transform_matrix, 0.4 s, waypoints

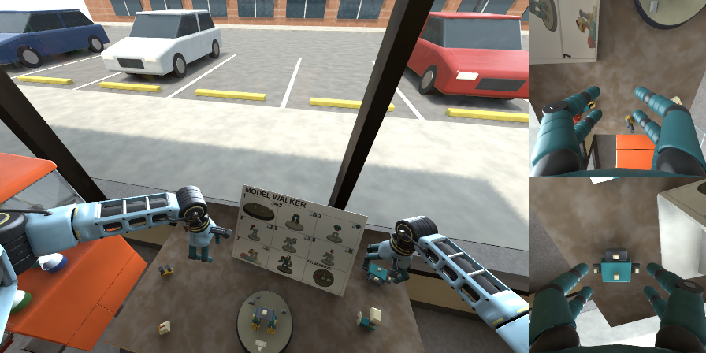R 461 -352 933, 0 0 -100, 47 88 0, 76, tips 19 -46 131, 19 46 131, -19 46 131, -19 -46 131. L 430 220 1008, 0 0 -100, -99 11 0, 45, tips 19 30 131, 19 -31 131, -19 -31 131, -19 30 131. Base. Head 6 42. Camera 137 8 1599, 74 8 -67, 10 -99 0
right matrix: -0.884 0.467 -0.002 0.461 0.467 0.884 -0.001 -0.352 0.001 -0.002 -1.000 0.933; gripper: 0.076; thumb: 0.019 -0.046 0.131; index: 0.019 0.046 0.131; middle: -0.019 0.046 0.131; ring: -0.019 -0.046 0.131
left matrix: -0.107 -0.994 0.004 0.430 -0.994 0.107 0.001 0.220 -0.002 -0.004 -1.000 1.008; gripper: 0.045; thumb: 0.019 0.030 0.131; index: 0.019 -0.031 0.131; middle: -0.019 -0.031 0.131; ring: -0.019 0.030 0.131
base: 0.000 0.000 0.000
head: 0.102 0.730

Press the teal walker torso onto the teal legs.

right matrix: -0.884 0.467 -0.002 0.465 0.467 0.884 -0.001 -0.356 0.001 -0.002 -1.000 0.893
left middle: -0.019 -0.030 0.132
